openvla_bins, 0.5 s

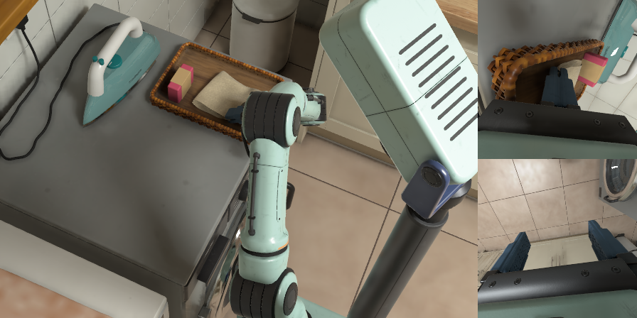R 452 18 1293, -5 52 85, -91 -38 17, 94. L -14 -103 1617, -75 2 66, -51 -64 -57, 3. Camera 1354, 5 -52 -85

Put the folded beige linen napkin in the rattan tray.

128 128 128 128 128 128 255 128 128 128 127 129 127 0
